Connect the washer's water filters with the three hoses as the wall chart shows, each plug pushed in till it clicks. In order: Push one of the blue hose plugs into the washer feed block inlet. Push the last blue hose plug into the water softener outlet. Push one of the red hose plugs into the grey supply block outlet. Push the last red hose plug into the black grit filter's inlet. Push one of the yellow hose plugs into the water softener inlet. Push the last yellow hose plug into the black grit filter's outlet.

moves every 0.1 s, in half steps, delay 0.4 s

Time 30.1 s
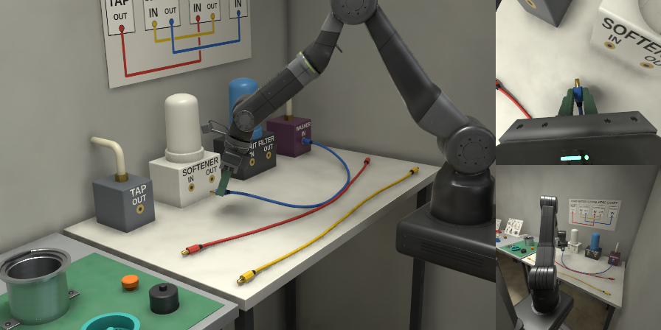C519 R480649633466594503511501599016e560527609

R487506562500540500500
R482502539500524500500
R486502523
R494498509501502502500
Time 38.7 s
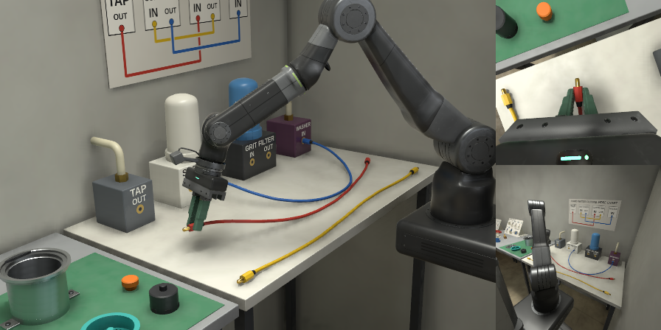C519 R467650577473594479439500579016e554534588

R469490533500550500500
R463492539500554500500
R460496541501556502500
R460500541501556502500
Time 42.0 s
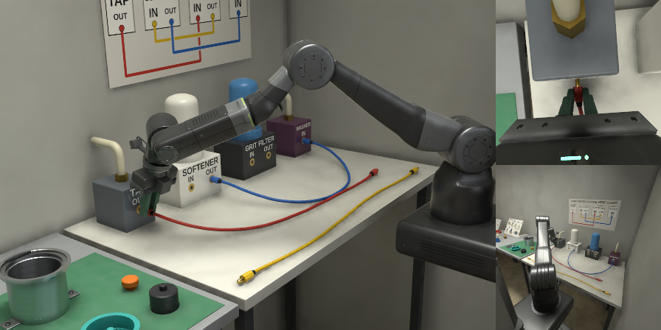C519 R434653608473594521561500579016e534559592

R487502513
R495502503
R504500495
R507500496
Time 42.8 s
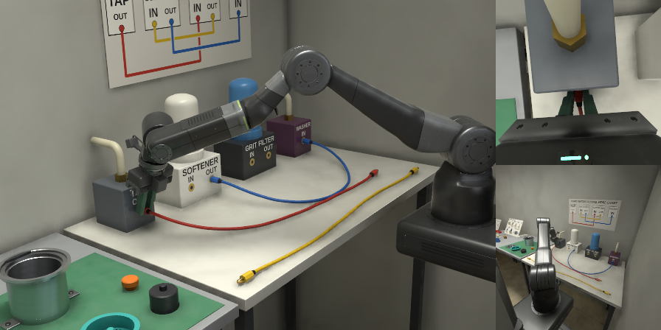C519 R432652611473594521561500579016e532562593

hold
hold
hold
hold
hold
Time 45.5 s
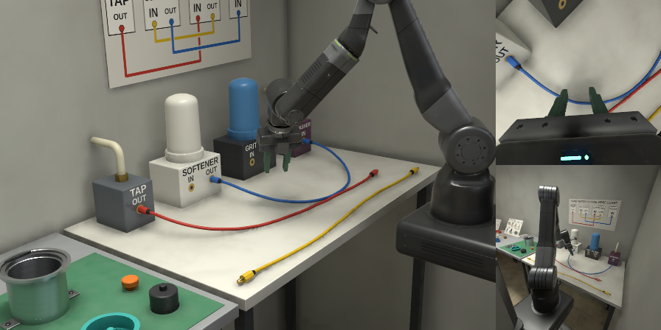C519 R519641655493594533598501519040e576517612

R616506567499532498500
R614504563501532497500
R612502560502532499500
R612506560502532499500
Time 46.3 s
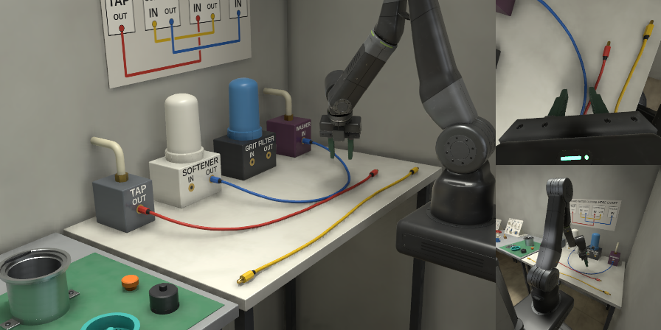C519 R567642684509594532596500472040e594511626

R530526519502514499500
R511514507
hold
R502498499500500500500
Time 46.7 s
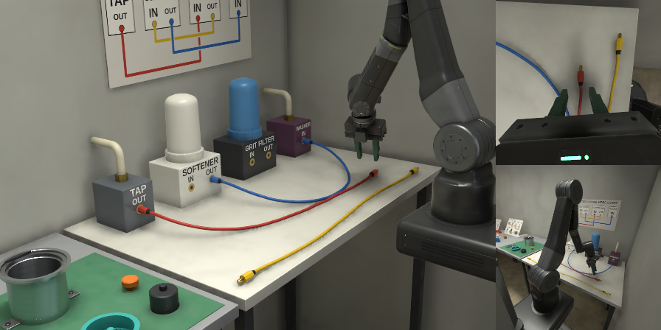C519 R587648695516594530587500451040e597513637

hold
hold
hold
hold
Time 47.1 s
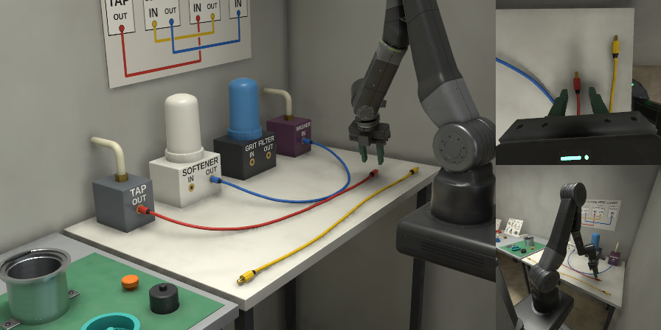C519 R590651696518594529585500447040e596515642

R499500498
R498502497
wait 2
R500498500
hold
R501506502
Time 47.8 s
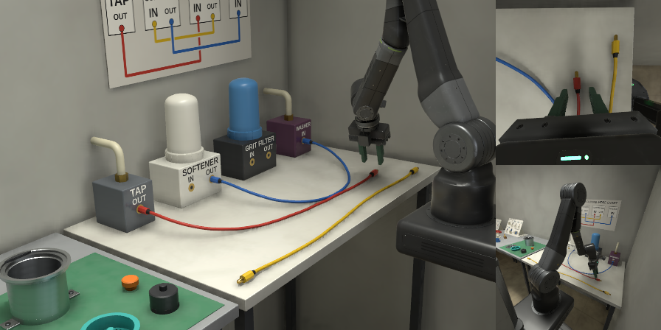C519 R590651696518594529585500447040e596515642

R502522508
R506536513
R508544516500502500500
R508540514
R505526509
R502512503
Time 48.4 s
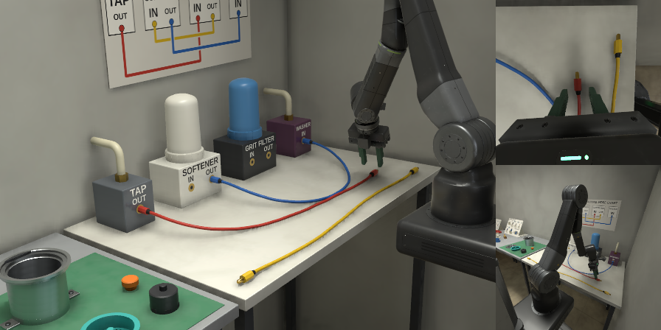C519 R590654698518594529585500447040e595516644

hold
R502500499
hold
R502498499500500500460
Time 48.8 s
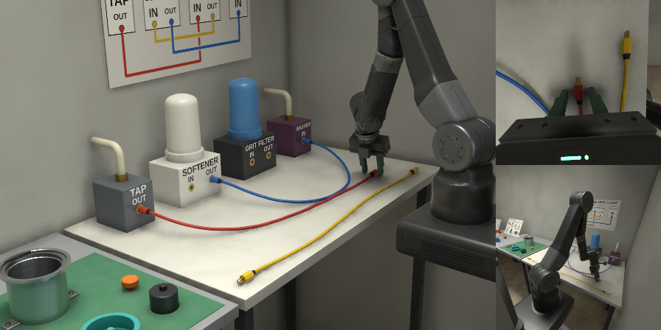C519 R591662700518594529585500447040e592521653

hold
hold
hold
hold
hold
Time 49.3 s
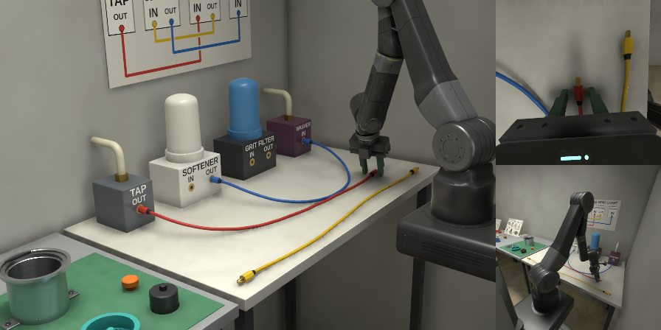C519 R591662700518594529585500447040e592522654

hold
hold
R500488500
R501470502
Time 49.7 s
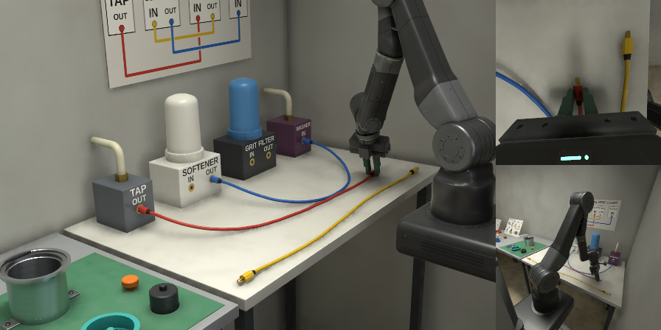C519 R591662700518594529585500447017e592522654

R502450503
R500434504
R498442501
R499470498
R502492499
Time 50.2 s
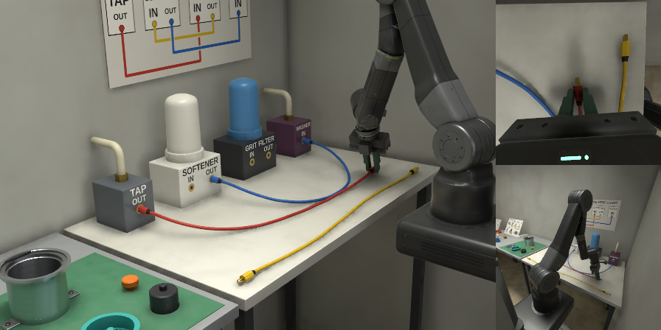C519 R591658701518594529585500447016e593520652

hold
hold
hold
R486498497500488500500
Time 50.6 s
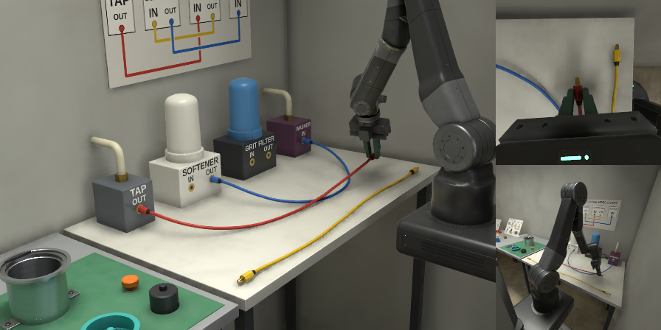C519 R591649701518594529585500447016e598514643

R467498492500476500500
R438498487500462500500
R413500481500450500500
R399500478500446500500
R396500477500446500500
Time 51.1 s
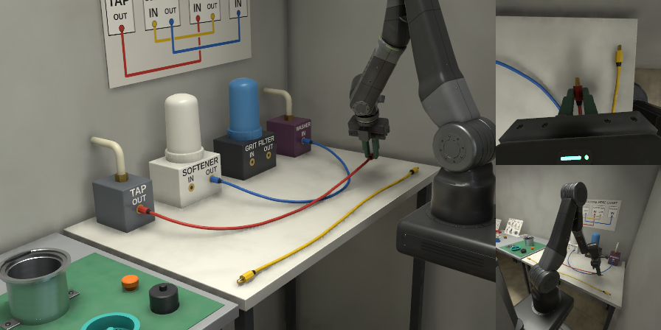C519 R589649701517594530588500452016e598514643

R394500481499444503500
R394500481499444503500
R392502482498444501500
R393502479500446500500
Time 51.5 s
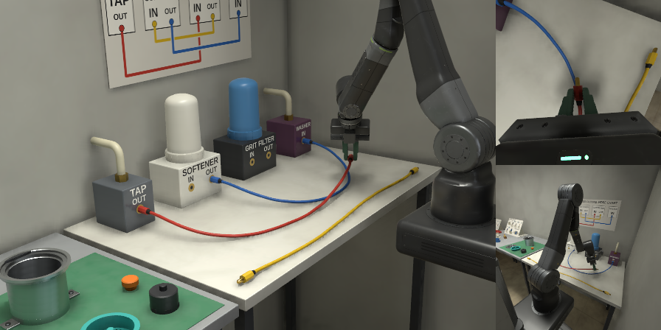C519 R570649697506594534599499485016e592515639

R391502480500446500500
R390502481498444501500
R390504490498444501500
R397508500501446502500
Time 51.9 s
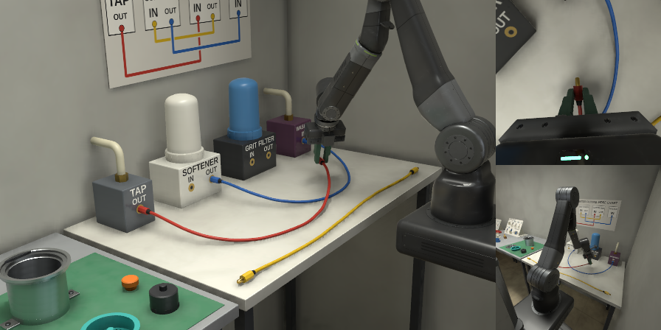C519 R547649693492594533597499526016e585517636

R409508512501450502500
R425508516500458500500
R449506517500476500500
R473504514500490500500
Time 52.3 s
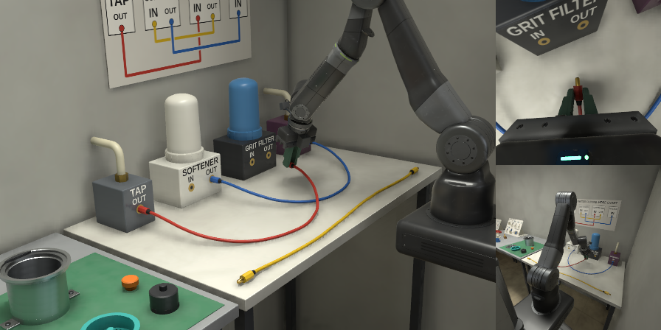C519 R524650690479594527579499562016e576521635

R492500510
hold
hold
R502498499
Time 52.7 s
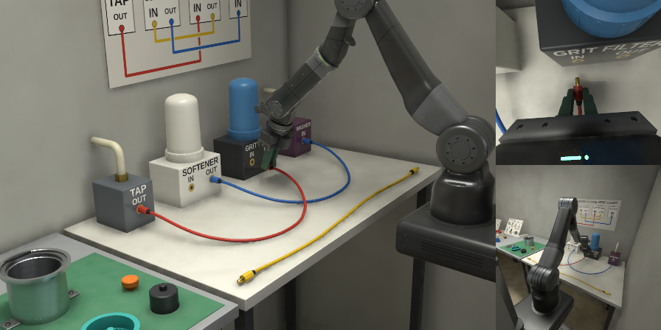C519 R509652694473594521561499579016e569527638

R498496501
R490492514
R481490523
R481492523
R486496516
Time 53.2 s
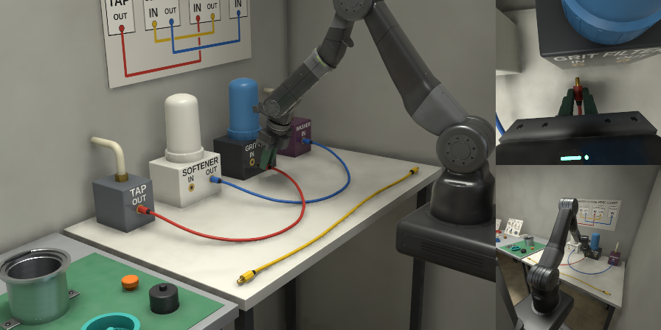C519 R509652694473594521561499579016e568528639

R493502507
R496506505
R492502510
R487498513
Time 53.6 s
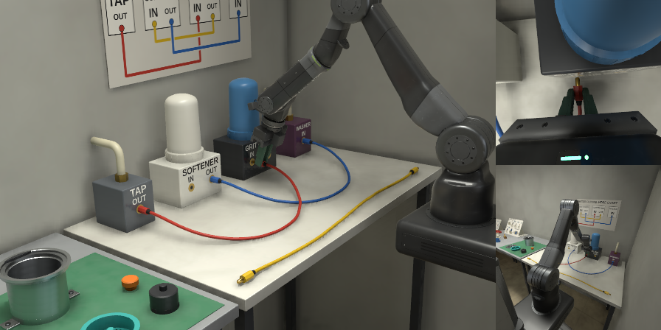C519 R505651699473594521561499579016e567529640

R479498520
R478500521501500502500
R480500517
hold
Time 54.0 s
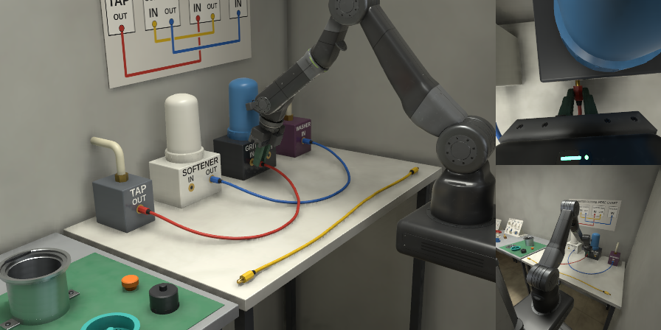C519 R503652700473594521561500579016e566531642

R494500506
R503500501
R504498500
R504498500
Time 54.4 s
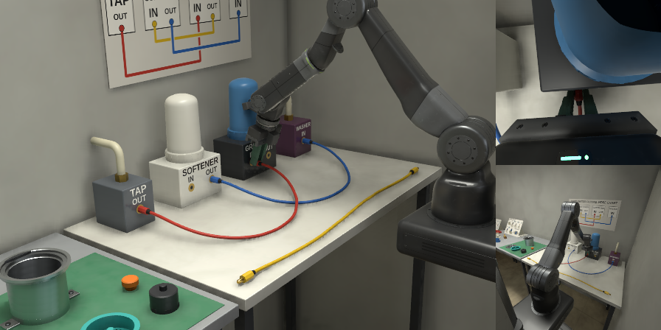C519 R502652701474595520561500580016e564533643

hold
hold
R504498500500500500524
hold
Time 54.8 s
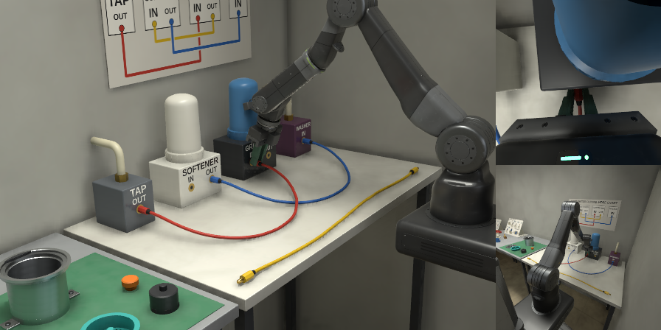C519 R502652701473594521561500580016e565532643

hold
hold
hold
hold
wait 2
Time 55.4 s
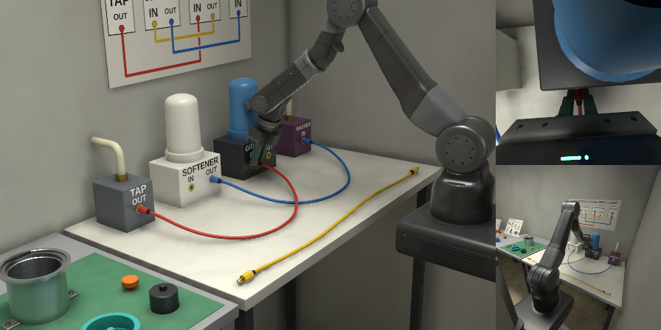C519 R502652701473594520560500580018e565532643

R507486493
R516470483
R526450454
R527442422500496500500
R517458393500484500500
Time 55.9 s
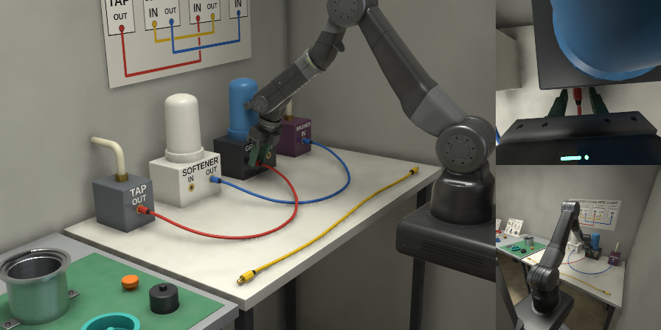C519 R502651701473594521561500580040e565532642

R504482377500472500500
R498496374500466500500
R496498376500464500500
R496500376500464500500
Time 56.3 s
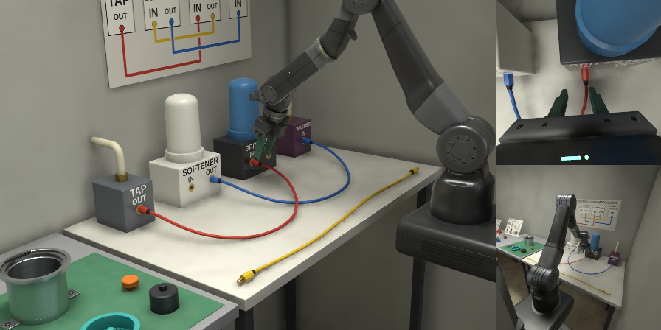C519 R507641689472594520559500581040e572524635

R493502375497462499500
R492504373497462499500
R492504373500462500500
R491502371500462500500
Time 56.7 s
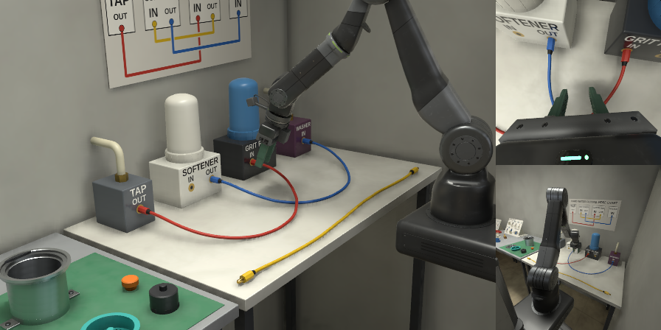C519 R506641663468594514537499593040e577518623

R490500370498462501500
R490498373498464501500
R489498375497464499500
R493500375497462499500
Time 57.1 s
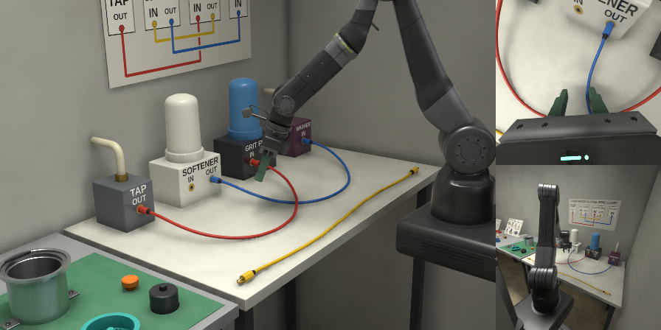C519 R505641636466594505510499599040e579515612

R497502373498462501500
R497500373500462500500
R497500373499462498500
R495498374497462499500
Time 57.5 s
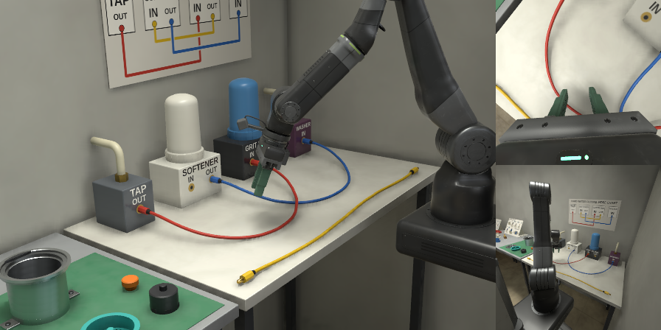C519 R503641609466594495483499599040e580514602

R492498373498462501500
R494508372498462501500
R496520376497464499500
R496528390497464499500
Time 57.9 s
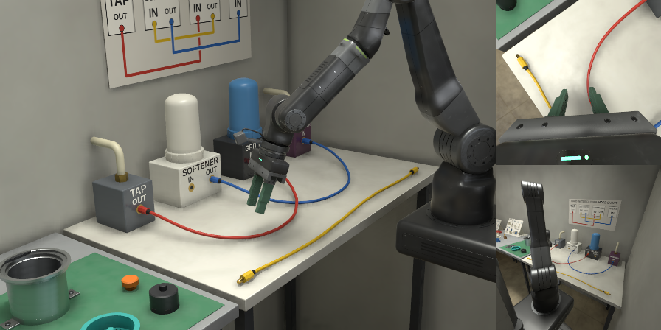C519 R502642582470594486457499590040e580515592

R497532411500466500500
R498530440500474500500
R501522467498484501500
R502512487
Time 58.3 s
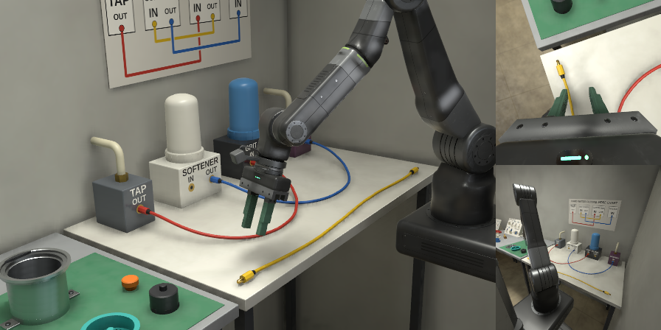C519 R501644556474594478435500576040e577519581

hold
R500498500
hold
hold
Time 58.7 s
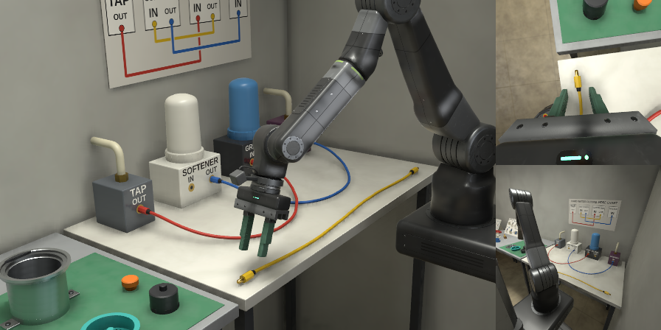C519 R501650544478594474423499564040e573524574

hold
hold
R502498503
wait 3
R497516495500498500500
R491534489500496500500
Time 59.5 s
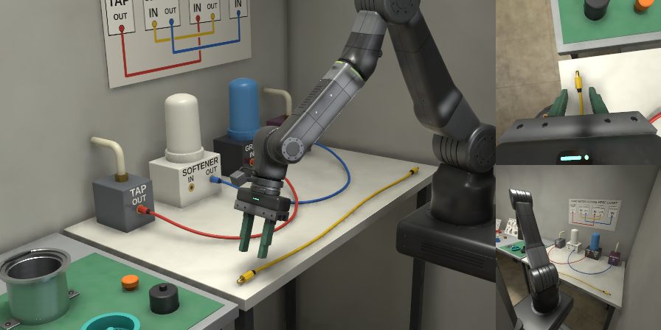C519 R501650544478594474423500564040e572524574

R488548484499496498500
R489548486499496498500
R492536491
R497522495
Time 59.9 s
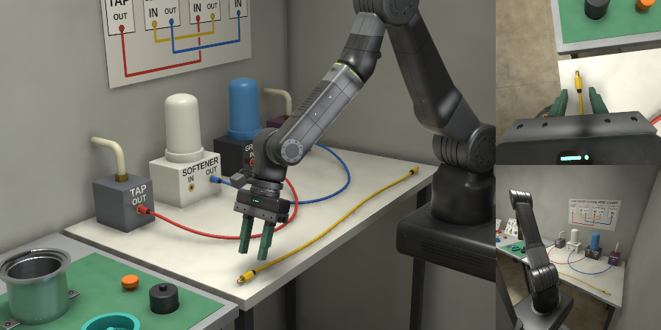C519 R500653543478594474422500563040e571525573

R501508497
R502502499
hold
R501500502500500500460
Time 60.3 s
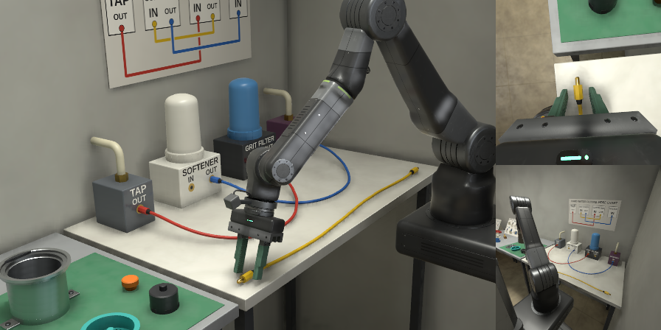C519 R498662541480594473421500561040e565531569

hold
hold
hold
hold
hold
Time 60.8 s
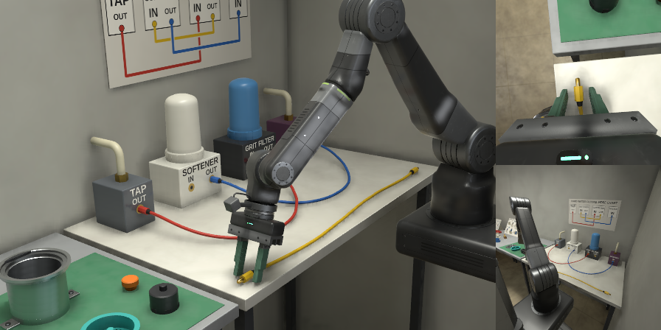C519 R498663540480594473421500561040e564532569

R501486502
R501464502
R501444502
R500434504
R500446504
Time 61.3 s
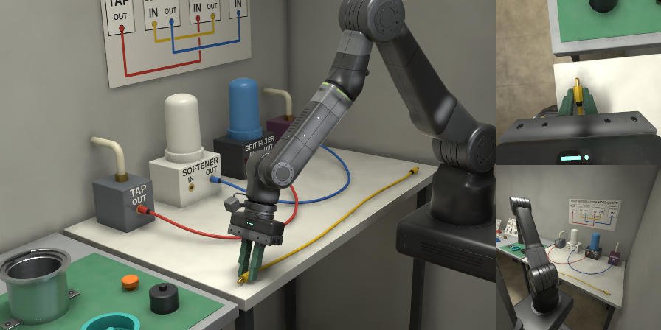C519 R498663540480594473421500561016e564532569

R501472502
hold
hold
R501500502
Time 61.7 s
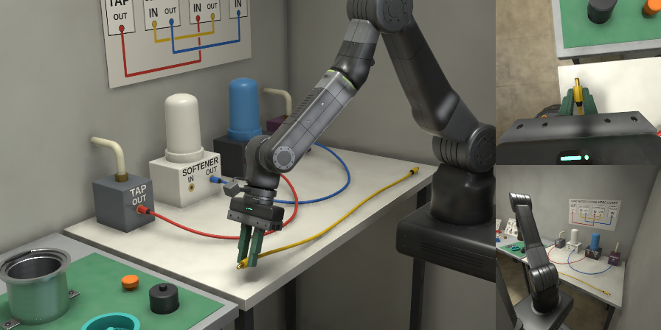C519 R498653541479594473421500561016e569527572

hold
hold
hold
hold
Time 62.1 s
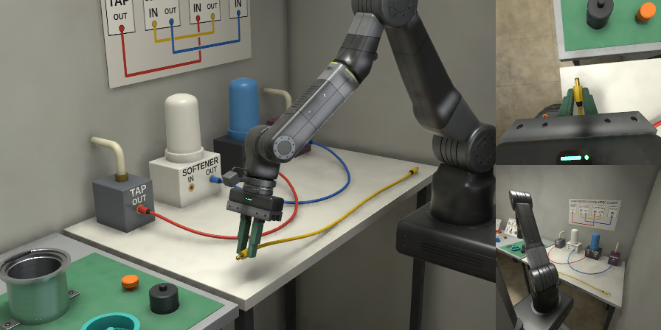C519 R498649541480594473421500561016e571525573

R499494517500510500500
R493488537500522500500
R485482571500536500500
R481478599501546502500
R479480614501550502500
R478486617500552500500
R477490620500552500500
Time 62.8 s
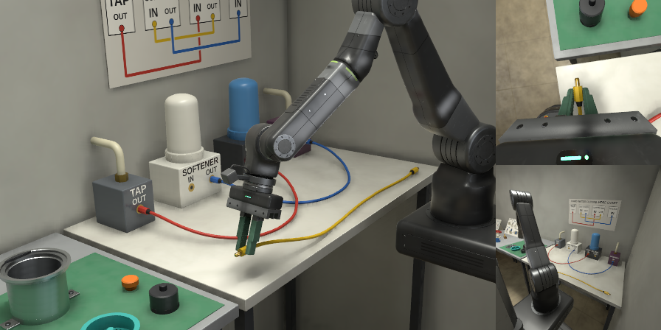C519 R497648544478594475426500567016e571524574

R480492623502552499500
R478494621503552501500
R475498619503550501500
R473498620500550500500
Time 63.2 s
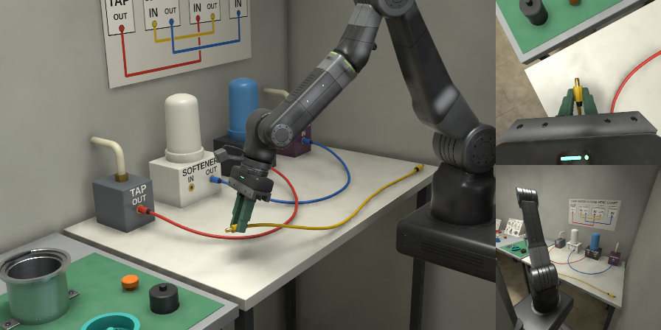C519 R492645567470594484454501589016e572521583

R472496623500552500500
R475500623501552502500
R474504622503552501500
R467510619503552501500
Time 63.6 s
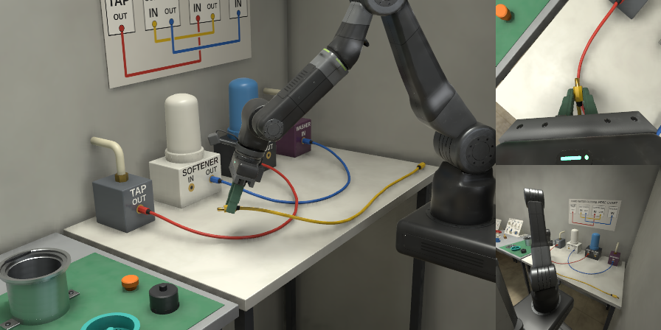C519 R486644592466594496490500599016e570521592

R461516611500550500500
R457524590500544500500
R459530567503538501500
R470528542503524501500
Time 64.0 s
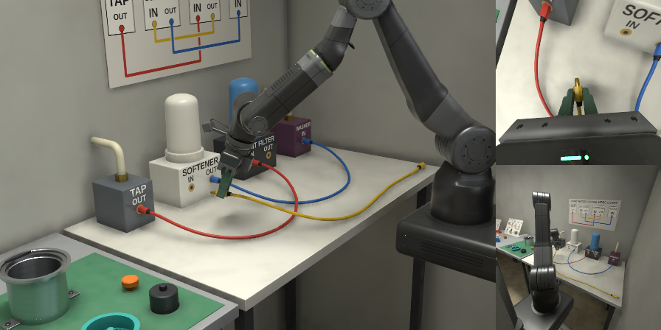C519 R480644618467594509528500596016e564524601

R481520523
R492508510
hold
hold
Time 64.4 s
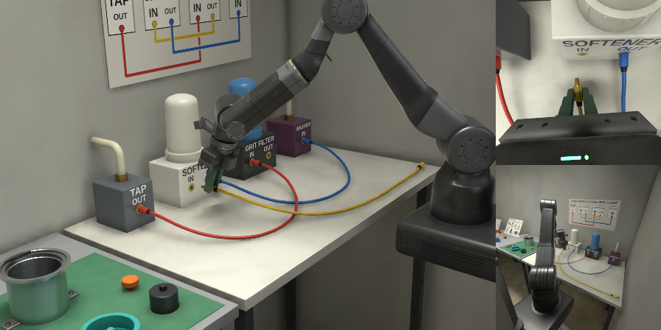C519 R471649638472594520558500582016e554533608

hold
hold
hold
R503496498
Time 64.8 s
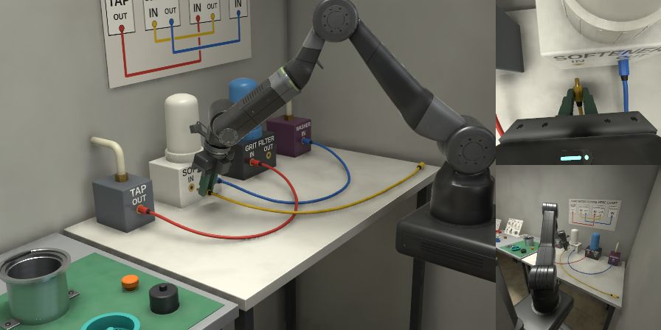C519 R468652641473594521561500580016e550536609

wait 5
R502496511498502501500
R498494520
R492494521
R489496516
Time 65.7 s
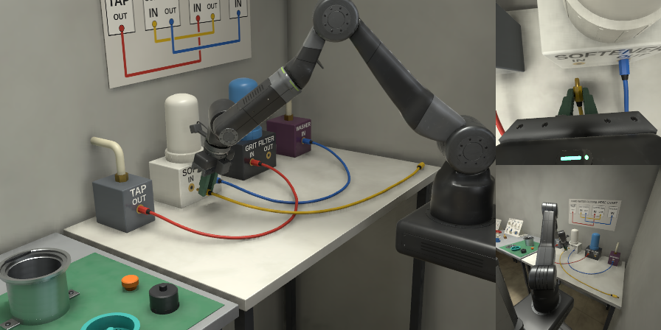C519 R468652640473594521560500580016e550536609

R487498513
R488502512
R493504507
R496506505
